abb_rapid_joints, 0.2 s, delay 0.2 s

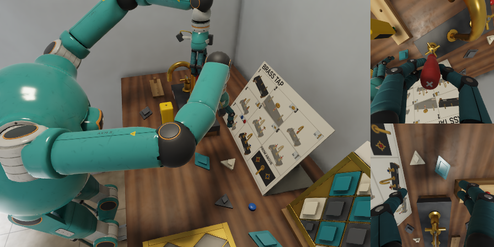R joints 110 44 -68 80 94 -98 -121, 557 -78 151, 0 0 -100, -100 -1 0, 104, tips 0 -61 146, 12 60 147, -12 60 147. L joints 142 47 -103 72 -54 90 105, 552 90 279, 0 0 -100, 54 84 0, 17, tips 0 17 145, 12 -19 146, -12 -15 146. Torso joints 423. Base. Camera 342 -656 692, 15 74 -65, 98 -21 -2
T_ROB_R: MoveAbsJ [109.8,44.2,-68.0,79.5,94.0,-97.5,-120.7], vmax, fine, tool0;
T_ROB_R: g_MoveTo 103.6;
T_ROB_R: Set_thumb [0.0,-60.6,145.9];
T_ROB_R: Set_index [11.5,60.2,146.6];
T_ROB_R: Set_middle [-11.5,60.0,146.9];
T_ROB_L: MoveAbsJ [142.4,47.4,-103.4,71.6,-54.0,89.7,105.5], vmax, fine, tool0;
T_ROB_L: g_MoveTo 17.0;
T_ROB_L: Set_thumb [0.0,17.1,144.8];
T_ROB_L: Set_index [11.5,-18.8,146.5];
T_ROB_L: Set_middle [-11.5,-15.1,145.6];
Set_torso [423.3];
Set_base [0.0,0.0,0.0];

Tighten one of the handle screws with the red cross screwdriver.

T_ROB_R: MoveAbsJ [109.7,44.2,-68.0,79.5,94.0,-97.5,-120.8], vmax, fine, tool0;
T_ROB_R: Set_thumb [0.0,-60.8,145.9];
T_ROB_R: Set_index [11.5,59.8,146.2];
T_ROB_R: Set_middle [-11.5,60.2,146.1];
T_ROB_L: MoveAbsJ [142.0,47.5,-103.5,72.4,-54.2,89.0,105.9], vmax, fine, tool0;
T_ROB_L: g_MoveTo 2.4;
T_ROB_L: Set_thumb [0.0,-0.3,137.9];
T_ROB_L: Set_index [11.5,0.8,139.0];
T_ROB_L: Set_middle [-11.5,-5.6,142.6];
Set_base [0.0,-0.1,0.0];
